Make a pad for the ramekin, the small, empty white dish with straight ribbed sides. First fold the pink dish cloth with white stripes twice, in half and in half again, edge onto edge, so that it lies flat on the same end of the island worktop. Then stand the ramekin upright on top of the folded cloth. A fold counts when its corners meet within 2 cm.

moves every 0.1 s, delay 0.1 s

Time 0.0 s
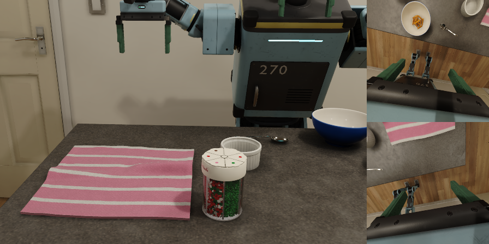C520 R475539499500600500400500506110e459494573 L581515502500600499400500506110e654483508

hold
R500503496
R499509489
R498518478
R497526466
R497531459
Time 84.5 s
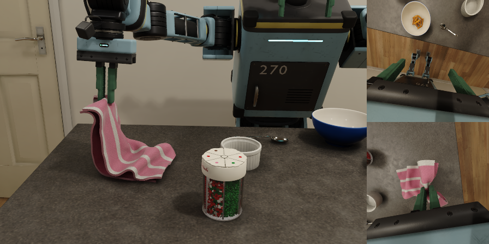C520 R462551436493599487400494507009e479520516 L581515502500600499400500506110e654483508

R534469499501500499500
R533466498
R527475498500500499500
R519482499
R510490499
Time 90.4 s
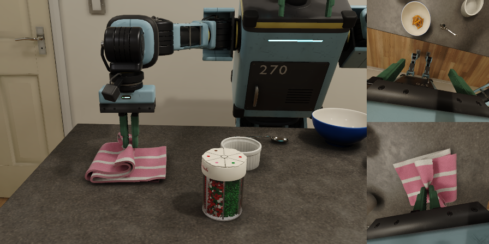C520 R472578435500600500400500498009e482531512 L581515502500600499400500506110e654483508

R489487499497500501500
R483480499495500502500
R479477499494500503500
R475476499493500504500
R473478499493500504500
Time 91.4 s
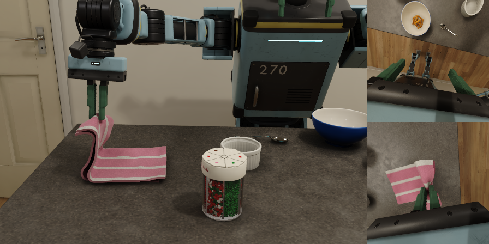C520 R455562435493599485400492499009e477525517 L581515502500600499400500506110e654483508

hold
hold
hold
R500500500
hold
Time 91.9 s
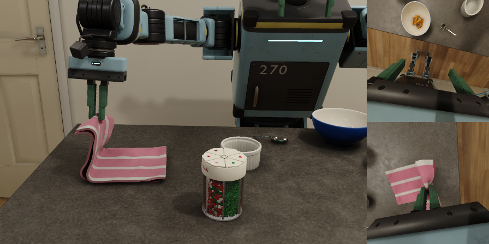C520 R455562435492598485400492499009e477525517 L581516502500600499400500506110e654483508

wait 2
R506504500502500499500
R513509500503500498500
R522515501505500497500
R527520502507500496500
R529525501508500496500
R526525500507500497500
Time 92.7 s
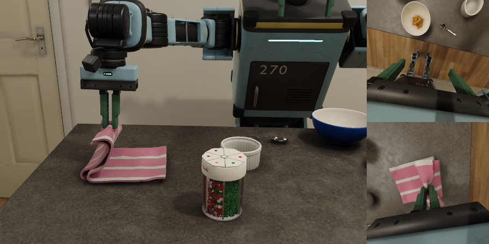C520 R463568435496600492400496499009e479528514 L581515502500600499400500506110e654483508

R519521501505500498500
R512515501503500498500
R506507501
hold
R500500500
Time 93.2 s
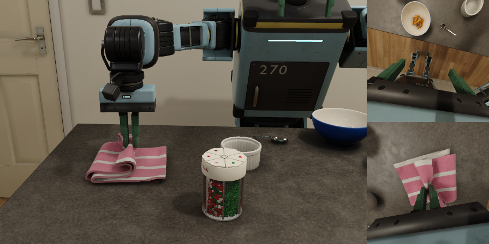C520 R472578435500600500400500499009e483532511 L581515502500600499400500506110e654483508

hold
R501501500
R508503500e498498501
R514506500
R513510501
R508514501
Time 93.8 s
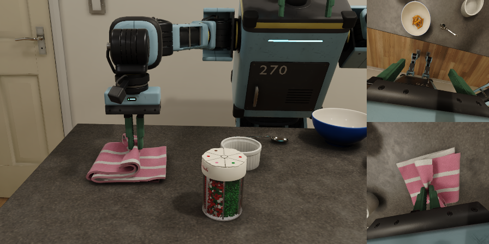C520 R475579435500600500400500499009e482532512 L581516502500600499400500506110e654483508

R503510500
hold
hold
R500500500
R500500500500500500525
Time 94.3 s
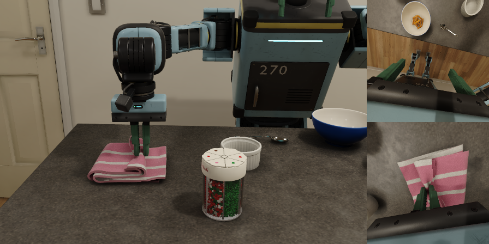C520 R477583435500600500400500499009e481534512 L581515502500600499400500506110e654483508

hold
hold
hold
R501500500
R506498500
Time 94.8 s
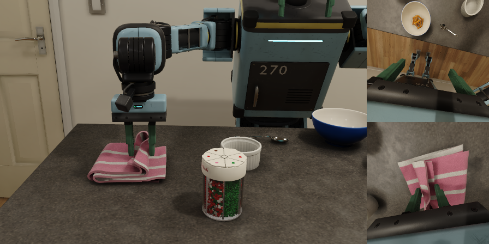C520 R477583435500600500400500499034e481534512 L581515502500600499400500506110e654483508

R513494501
R518489503
R518486508
R506484522
R492486533
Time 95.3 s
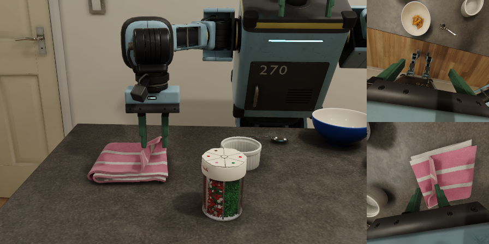C520 R485578438500600500400500498034e479533514 L581516502500600499400500506110e654483508

R486497531
R488510522e480503520
R493519512e488505513
R498521504
R500521501
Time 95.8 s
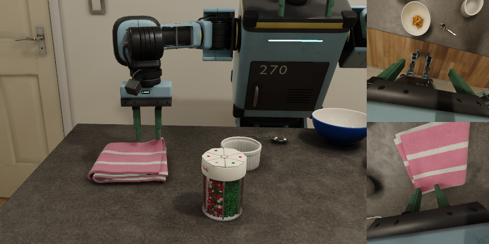C520 R480581450500600500400500499034e467533526 L581516502500600499400500506110e654483508

R500516500
R500509500
hold
hold
R499488500
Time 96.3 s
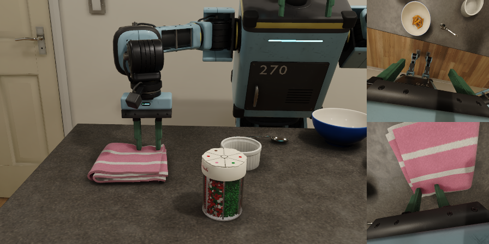C520 R480586450500600500400500499034e466536526 L581515502500600499400500506110e654483508

R500474498
R501460491499500500500
R502454483
R503453474499500500500e528475476
R504458469498500501500e535474473
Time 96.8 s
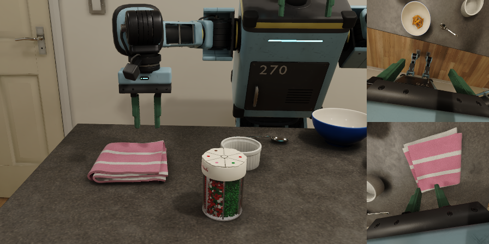C520 R480568445500600499400500499034e470530522 L581515502500600499400500506110e654483508

R503466473
R502476480499500501500
R501486489
hold
hold
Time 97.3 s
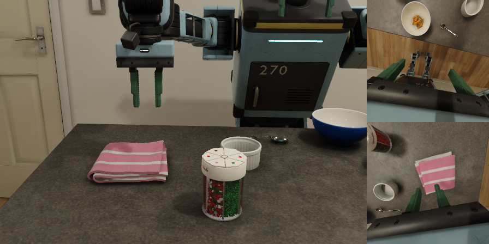C520 R482554434499600497400499499034e487520510 L581515502500600499400500506110e654483508

hold
hold
R508503500500500500540
R518507502500500500540
R531511504500500500540
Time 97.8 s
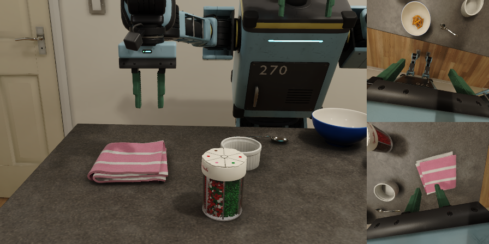C520 R484555434499600497400499499043e487521510 L581515502500600499400500506110e654483508

R542515506501500500540
R548517507501500499540e498508500
R549518507501500499532e502508497
R550519507501500499500e506508495
R550521508502501499500
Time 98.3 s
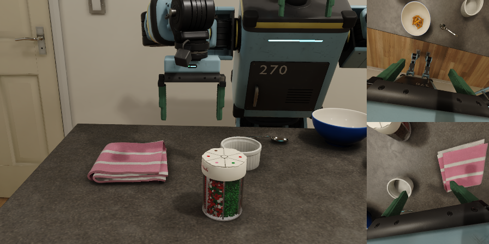C520 R505563437499600498400499499107e485525511 L581515502500600499400500506110e654483508

R549517507
R546519507501500499500
R535514505
R523509503
R511504501
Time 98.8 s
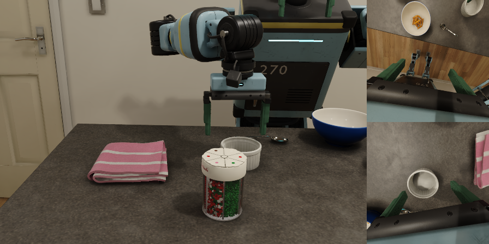C520 R530573440500600500400500499110e491530507 L581516502500600499400500506110e654483508

hold
R500500500
hold
R500502500
R501510498
R503518497e503505498
R503524498501500500500
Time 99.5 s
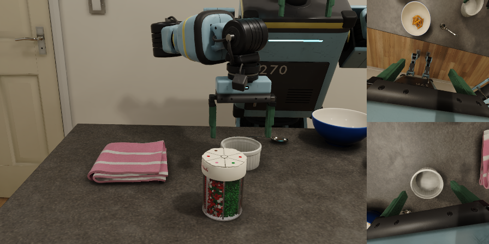C520 R532576440500600499400500499110e492532506 L581515502500600499400500506110e654483508

R501525499
R500524500
R500518500
R500510500
hold
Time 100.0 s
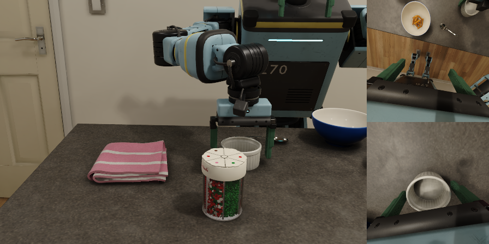C520 R533588439500600500400500499110e493537505 L581516502500600499400500506110e654483508

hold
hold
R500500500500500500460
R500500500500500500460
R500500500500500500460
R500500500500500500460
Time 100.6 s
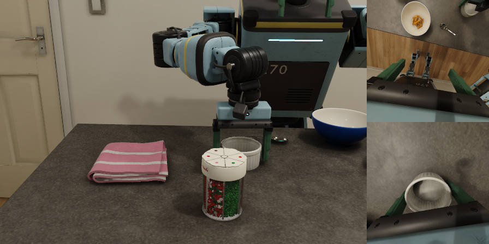C520 R533589439500600500400500499090e493537505 L581515502500600499400500506110e654483508

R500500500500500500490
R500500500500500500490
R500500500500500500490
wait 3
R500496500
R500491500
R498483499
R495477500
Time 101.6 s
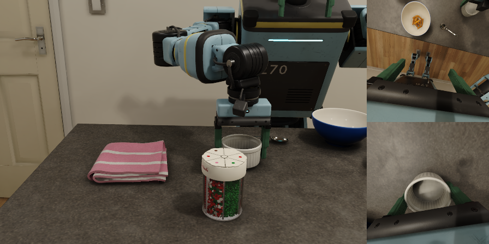C520 R532586439500600500400500499090e493537505 L581516502500600499400500506110e654483508

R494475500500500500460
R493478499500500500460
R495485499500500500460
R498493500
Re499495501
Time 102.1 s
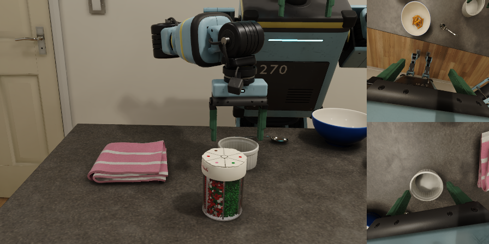C520 R530576439500600500400500499091e492532506 L581515502500600499400500506110e654483508

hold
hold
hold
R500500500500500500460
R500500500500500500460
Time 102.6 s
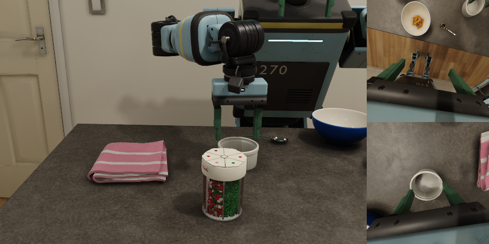C520 R530575439500600500400500499065e492531506 L581515502500600499400500506110e654483508

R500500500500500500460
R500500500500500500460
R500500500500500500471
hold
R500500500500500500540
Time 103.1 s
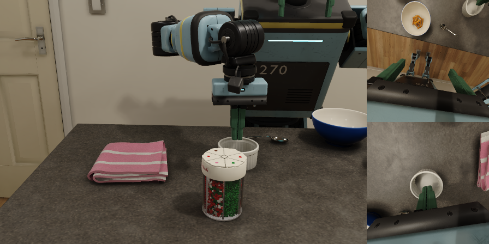C520 R530575439500600500400500499000e492531506 L581515502500600499400500506110e654483508

R500500500500500500540
R500500500500500500540
R500500500500500500540
R500500500500500500540
R500500500500500500540
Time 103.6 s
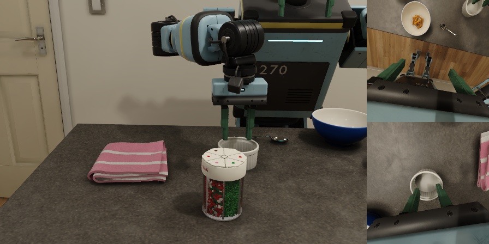C520 R530575439500600500400500499049e492531506 L581516502500600499400500506110e654483508

R500500500500500500540
R500500500500500500540
hold
hold
hold
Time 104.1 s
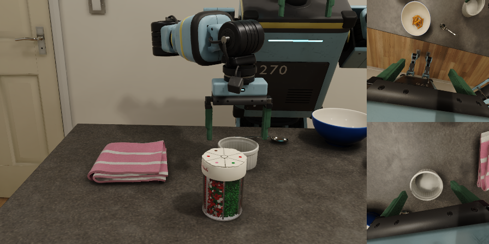C520 R530575439500600500400500499110e492531506 L581515502500600499400500506110e654483508

hold
R502508500
R504517501
R504523501
R502523500
R500520500
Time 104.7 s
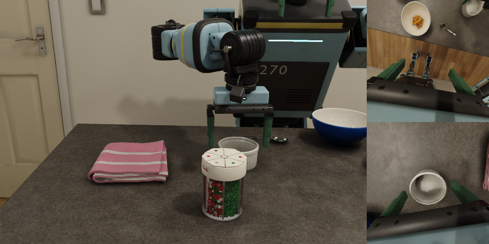C520 R531581439500600500400500499110e492534506 L581516502500600499400500506110e654483508

R500517500
R500509500
R500503500
R500500500
hold
R500500500500500500460
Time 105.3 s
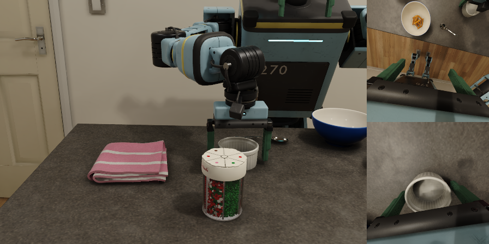C520 R531588439500600500400500499110e492537506 L581515502500600499400500506110e654483508

R500500500500500500460
R500500500500500500460
R500500500500500500460
R500500500500500500490
R500500500500500500490
R500500500500500500490
hold
R500499500
R500494500
R499487500
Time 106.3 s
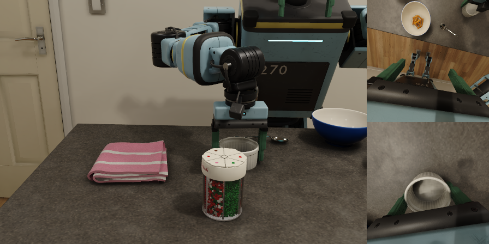C520 R531588439500600500400500499089e491537506 L581516502500600499400500506110e654483508

R497479500
R494475500
R493475499e499485501
R494480499
R496488499
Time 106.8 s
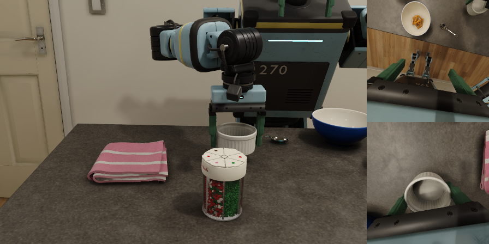C520 R529578439500600500400500499089e491532506 L581515502500600499400500506110e654483508

hold
hold
hold
R488500500
R473500499
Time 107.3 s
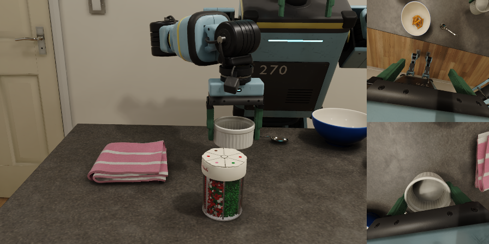C520 R528575439500600500400500499089e491531506 L581516502500600499400500506110e654483508

R457500497
R447500496
R443500497e482498512
R442501497e485497510
R441500496e489498509
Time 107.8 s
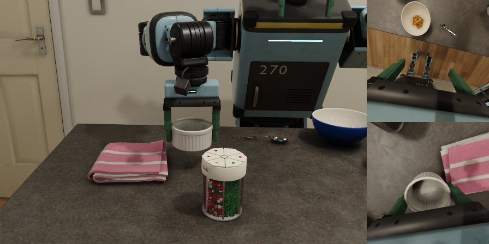C520 R505576438501600500400501499089e483531511 L581515502500600499400500506110e654483508

R441501496500500501500
R446503496
R454508498
R470513498
R484518499
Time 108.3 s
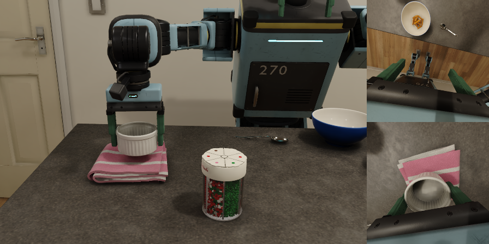C520 R474578437501600500400501499089e480532513 L581516502500600499400500506110e654483508

R494516499
R498509500
R501503500
hold
hold
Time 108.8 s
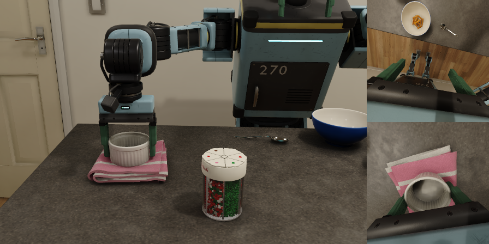C520 R471584436500600500400500499089e480535513 L581515502500600499400500506110e654483508

R500501500
R500501500500500500521
hold
R500501500
hold
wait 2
